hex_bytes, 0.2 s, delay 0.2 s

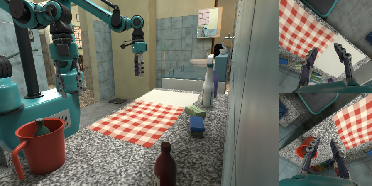R -238 141 570, 9 99 -12, 95 -5 30, 39. L -6 136 922, 0 100 0, -35 0 94, 61. Camera 317, -1 26 97, 100 3 0

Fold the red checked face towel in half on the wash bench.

8AC83682983C8329B7B5D7EC89887C7F67EA67B94D
